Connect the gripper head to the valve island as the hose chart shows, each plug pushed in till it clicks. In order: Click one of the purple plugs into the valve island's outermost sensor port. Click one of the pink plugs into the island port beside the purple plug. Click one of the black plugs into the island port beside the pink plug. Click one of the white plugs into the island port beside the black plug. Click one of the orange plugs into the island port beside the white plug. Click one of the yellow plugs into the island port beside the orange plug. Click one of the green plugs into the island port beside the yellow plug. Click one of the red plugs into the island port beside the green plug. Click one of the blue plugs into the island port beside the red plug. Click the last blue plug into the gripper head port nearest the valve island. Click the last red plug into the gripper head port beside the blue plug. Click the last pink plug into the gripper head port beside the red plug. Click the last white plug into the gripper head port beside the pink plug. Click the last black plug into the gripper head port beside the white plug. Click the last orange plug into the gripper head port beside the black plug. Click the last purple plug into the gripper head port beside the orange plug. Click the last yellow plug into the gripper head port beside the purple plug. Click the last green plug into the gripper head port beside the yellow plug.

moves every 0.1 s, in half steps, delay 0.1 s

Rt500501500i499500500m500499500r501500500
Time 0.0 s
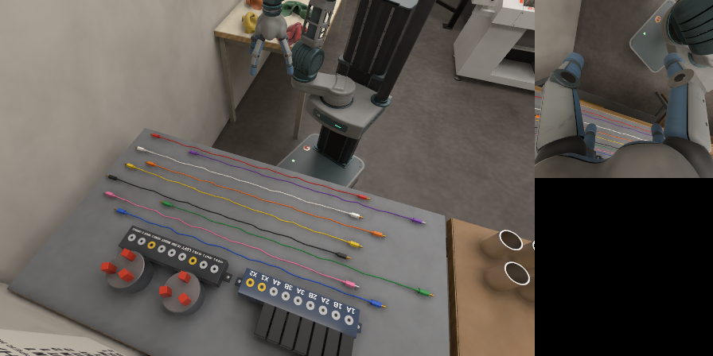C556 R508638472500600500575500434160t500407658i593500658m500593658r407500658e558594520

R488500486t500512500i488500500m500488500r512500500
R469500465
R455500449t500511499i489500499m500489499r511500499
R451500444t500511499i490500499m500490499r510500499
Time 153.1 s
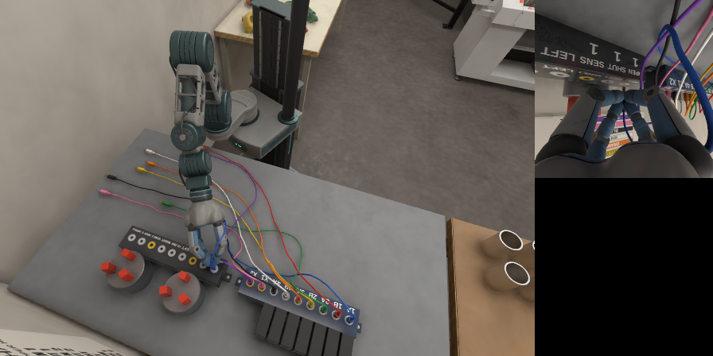C556 R467682305516558420578443475008t500488658i513500658m500514658r486500659e457597411

R500504500
R500506500m500472482r527500483
R500506500
R500506500
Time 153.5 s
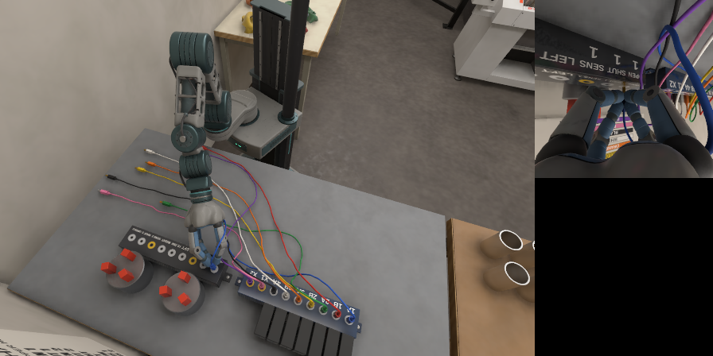C556 R467683305516559421578443474008t500488658i513500658m500514658r486500659e457597410

Rm500471481r528500482
hold
Rm500470481
Rm500470480r529500481
hold
R500504500m500469480
R500510500m500469479r530500480
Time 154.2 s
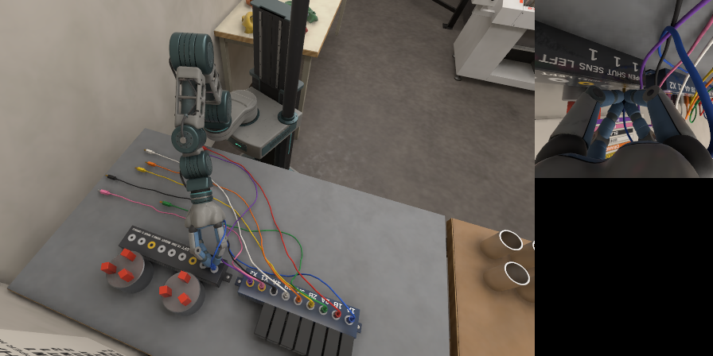C556 R467683305516558420578443474007t500488658i513500658m500514658r486500659e456597410

R500516500
R500520502m500468478r530500479
R500524502r531500479
R500524502506500501500
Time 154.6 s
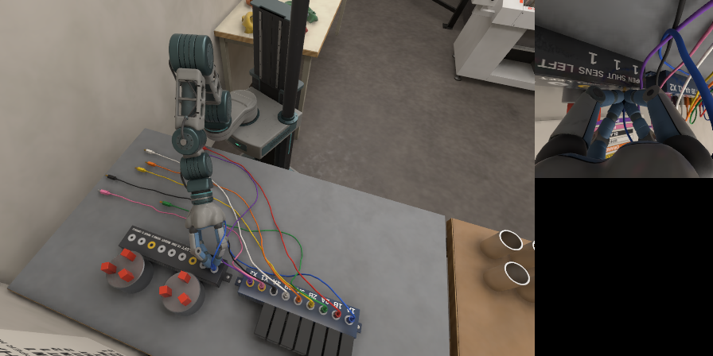C556 R467685305516557420578443475007t500488658i513500658m500514658r486500658e456598409

R500524500518498505500m500467478
R500522500533498507500m500467477r531500478
R500516500545500509500r532500478
R500510500551502511500i501500501m500466477
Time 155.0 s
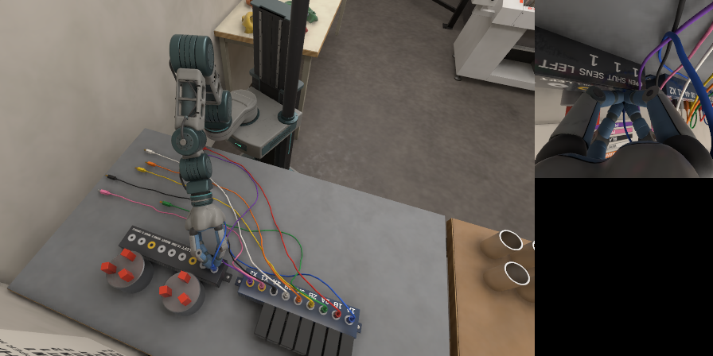C556 R467685305515567428580449469006t500489657i511500657m500514658r486500658e458597408

R500508502543502510500m500466476r533500477
R499508504527500506500
R499508504516500502500t500505500i495500500m500488494r512500494
R499504506m500495498r505500498
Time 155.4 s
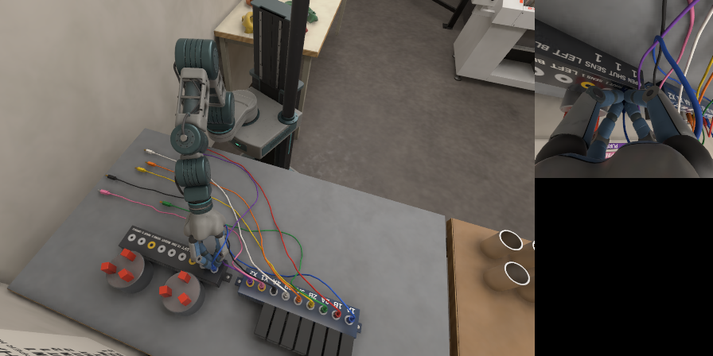C556 R467684305511583445582461459008t500488658i512500658m500515659r485500659e460598405

R499502506t500506500i494500500m500497499r503500499
R500498502t500507499i492500499
R500498502t500508498i491500498
R500498500t500507497i492500496m500493497r507500497
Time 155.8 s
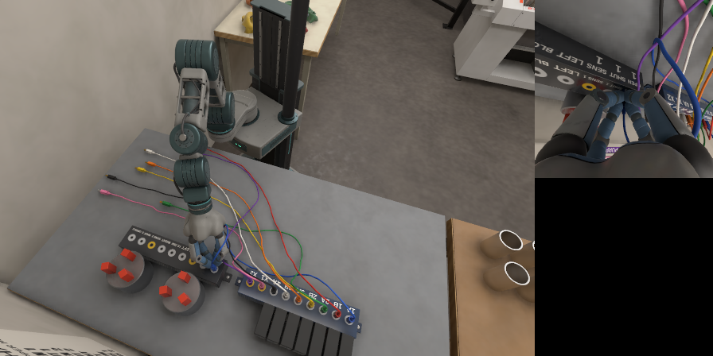C556 R467685306511584447582463457006t500490660i511500660m500515659r485500659e460598405

Rt500513493i482500490m500483492r517500492
Rt500520487i471500481m500474484r527500484
Rt500525484i465500475m500469480r532500479
Ri465500475m500470480
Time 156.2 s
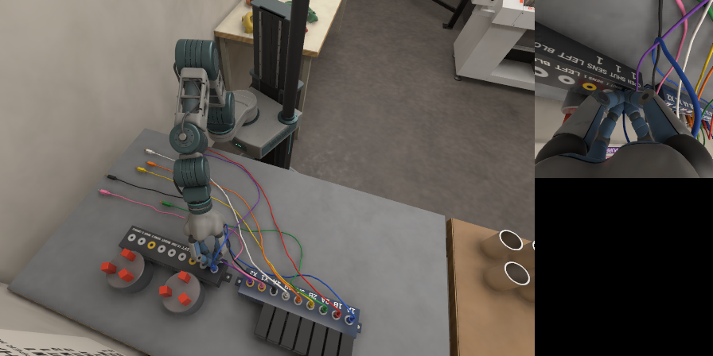C556 R467684306511584447582463457000t500492659i510500660m500510657r489500657e460598405

R500500500t500521486i469500478m500475483r526500482
R500500502t500509493i484500488m500488492r514500491
R499496506t500495497i502500496m500503499r498500498
R498488512t500490499i508500498m500509501r493500500
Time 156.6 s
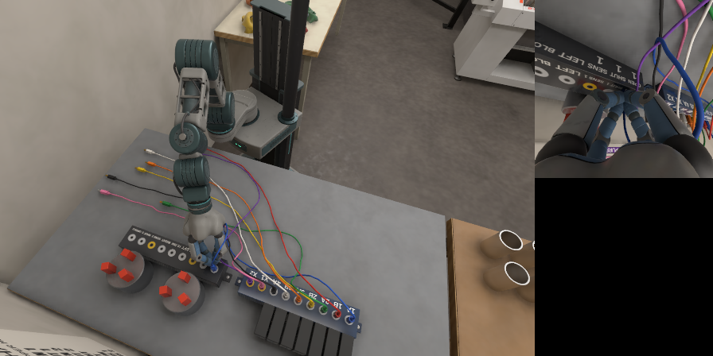C556 R467684306511584447582463457001t500490658i511500658m500510656r488500657e460598406

R498486512t500492500e490496515
Rm500506501e480502509
Rm500504500e477506505
R498500500e477508503
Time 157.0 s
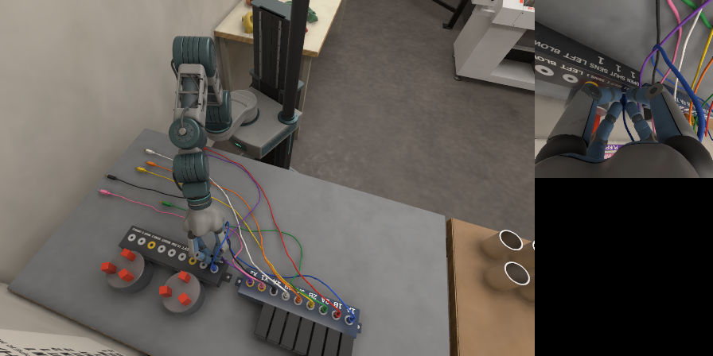C556 R467682308510584447582463457016t500482658i518500657m500518657r483500657e457598408

Rm500502500e477510503
Re477510503
Re479512503
Rm500500501e481512503
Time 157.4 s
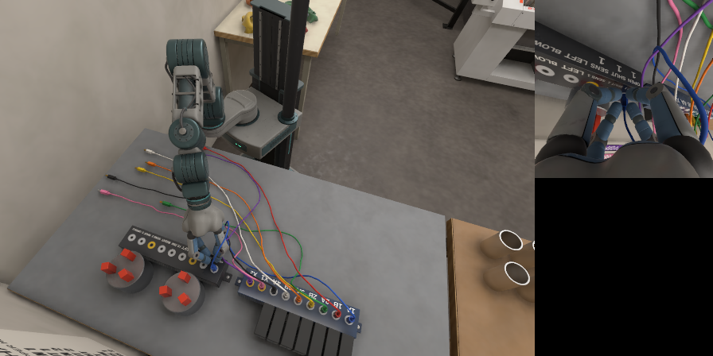C556 R467682308510584447582463457018t500482658i518500657m500519657r482500657e453600409

Re483514506
R499496504t500495500i505500500m500504500r495500500e485514508
R497480520m500505500
R492462541500498500500
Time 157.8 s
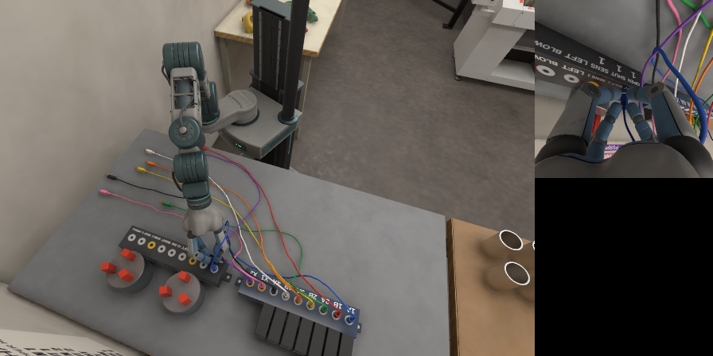C556 R466681309510584448582463457024t500479658i521500657m500522658r479500657e450602411

R484452568505494505500m500503500
R481452590514490512500
R477458604524484518500m500499500
R476466612529480522500
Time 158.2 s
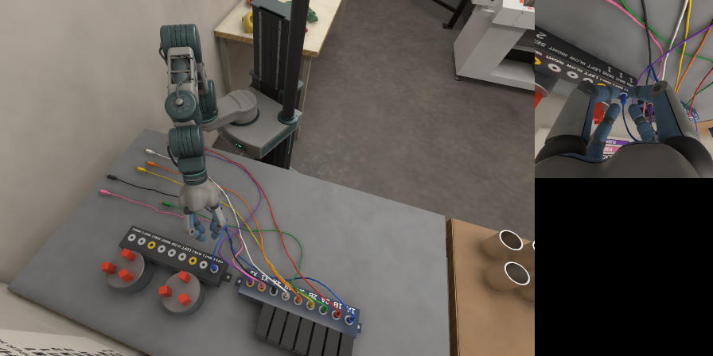C556 R463671327507589455588473460028t500477658i523500658m500524658r478500657e447596426

R473476617531478525500
R475484620533478525500
R475490620535476525500
R476496620536476528500
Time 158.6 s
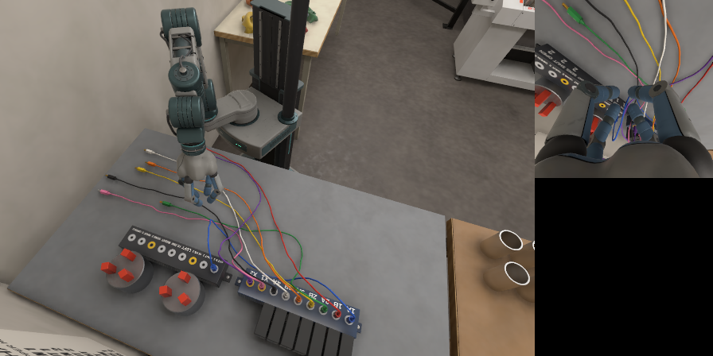C556 R457667352497597476596496472027t500477658i523500658m500523658r478500657e446593438

R476500620536474528500
R476504620538474530500
R476510620538474530500
R478514620540474530500
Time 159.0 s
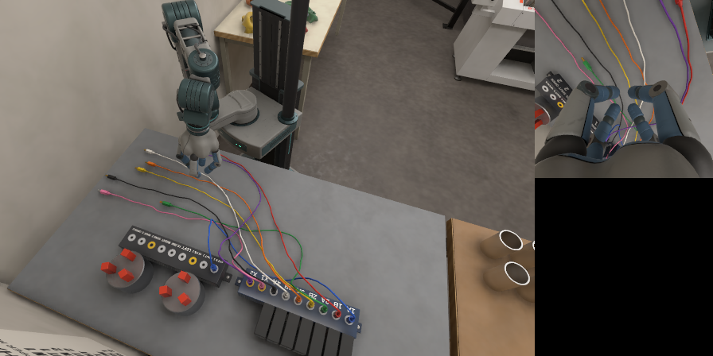C556 R452668375482598495598517490027t500477658i523500658m500523658r478500657e445593444

R476520620540474532500
R477526618540474532500
R477534616541472534500
R500500500500500500500
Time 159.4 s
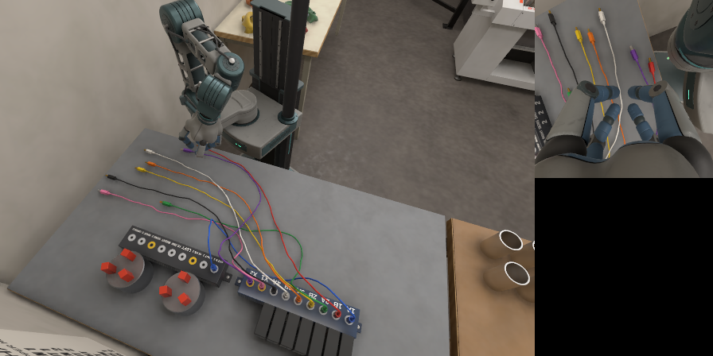C556 R446673403458589516590539519027t500477658i523500658m500523658r478500657e445593444

hold
hold
hold
hold
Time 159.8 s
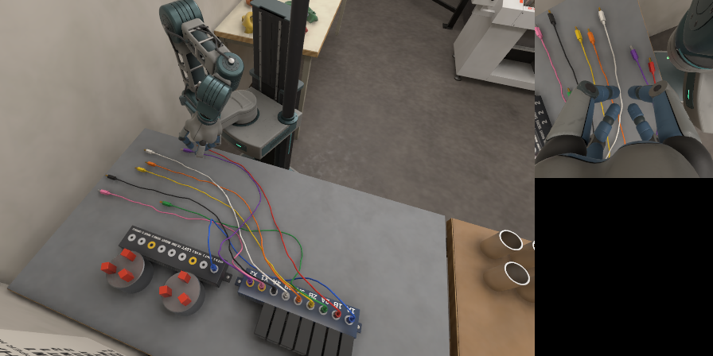C556 R447671397464592512593535512027t500477658i523500658m500523658r478500657e445593445

hold
B496500500
B486500500
B479500500
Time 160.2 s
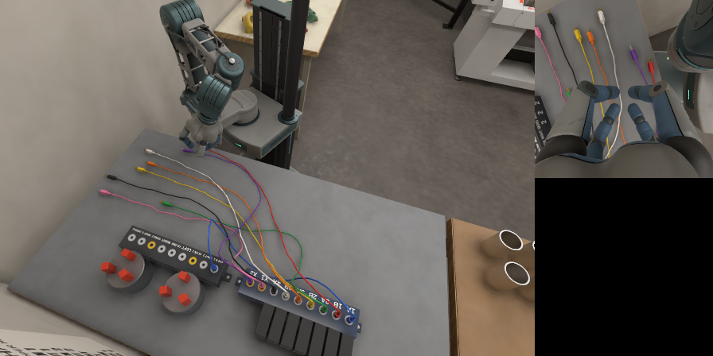C556 R449671399464592512593535512027t500477658i523500658m500523658r478500657e447593447

B482500500
hold
hold
hold
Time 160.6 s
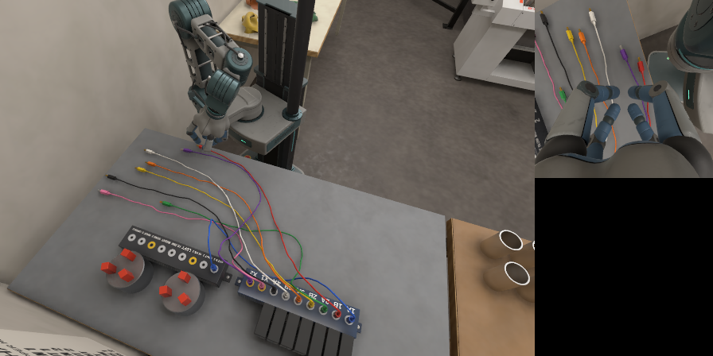C556 R452671402464592512593535512027t500477658i523500658m500523658r478500657e450593450

hold
hold
hold
hold
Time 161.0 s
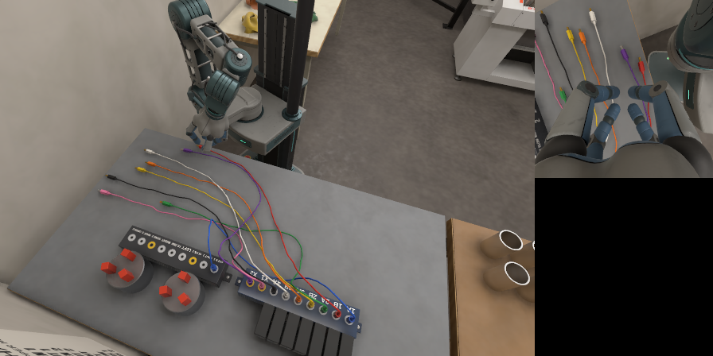C556 R452671402464592512593535512027t500477658i523500658m500523658r478500657e450593450

R497504504502498502500
R490510511507494505500
R483518522513492510500
R477526531516488514500
R474534539520486517500e523506493
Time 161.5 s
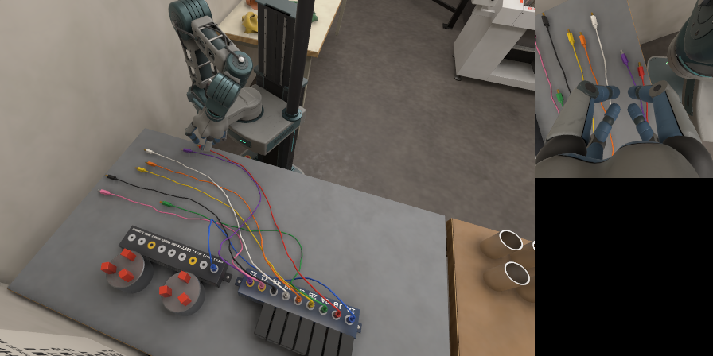C556 R449674405459590516590539518027t500477658i523500658m500523658r478500657e451593449

R475536545523484520500e533512495
R478540555524484518500e536518499
R483536548522486515500e532520505
R486530540518490513500e528518504
